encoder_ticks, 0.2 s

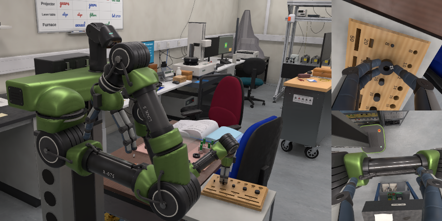R joints 2 78 132 1 111 -1, 252 -229 1261, 0 0 -100, 100 0 0, 126, tips 0 -75 146, 12 74 147, -12 74 147. L joints 43 10 116 -35 -103 -137, 352 556 794, -4 -3 -100, -21 98 -2, 25, tips 0 22 145, 12 -20 146, -12 -20 146. Torso joints 469. Base. Camera 745 -840 1586, -45 84 -29, 88 48 3
2071,2933,3547,2064,3306,2036,126,0,-75,146,12,74,147,-12,74,147,2536,2161,3372,1653,877,492,25,0,22,145,12,-20,146,-12,-20,146,469,0,0,2048

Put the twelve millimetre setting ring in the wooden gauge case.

2071,2933,3547,2065,3306,2036,126,0,-75,146,12,74,147,-12,74,147,2536,2154,3366,1655,887,499,10,0,8,141,12,-8,142,-12,-7,142,469,0,0,2048
